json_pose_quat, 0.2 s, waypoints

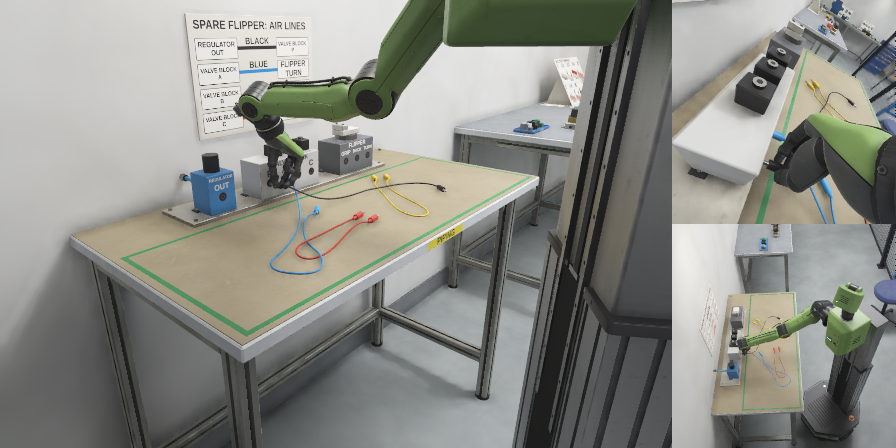R 483 -495 908, 18 9 -98, -64 -75 -18, 7, tips 14 36 124, 24 58 126, 6 58 125, -10 44 56. Base. Camera 156 597 1245, 16 -92 -37, -99 -16 -1
{"arm": {"position": [0.483, -0.495, 0.908], "rotation": [0.073, -0.932, 0.347, -0.071], "gripper": 0.007, "thumb": [0.014, 0.036, 0.124], "index": [0.024, 0.058, 0.126], "middle": [0.006, 0.058, 0.125], "ring": [-0.010, 0.044, 0.056]}, "base": [0.000, 0.000, 0.000]}

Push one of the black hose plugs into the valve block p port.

{"arm": {"position": [0.487, -0.498, 0.907], "rotation": [0.075, -0.932, 0.347, -0.075], "gripper": 0.000, "thumb": [0.017, 0.053, 0.118], "index": [0.022, 0.047, 0.122], "middle": [0.006, 0.051, 0.122]}}
